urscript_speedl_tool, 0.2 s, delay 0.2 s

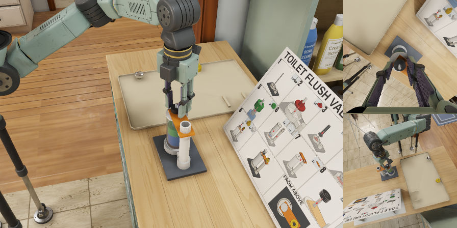R 18 536 641, 1 100 -1, 80 -1 -60, 36. Base. Camera 1565, 0 66 75, 100 -1 0

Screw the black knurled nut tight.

speedl(in_tool([0.003, -0.001, 0.001, 0.00, -0.01, 0.72]), a=5)
rq_move(210)
set_base([0.000, 0.000, 0.00])
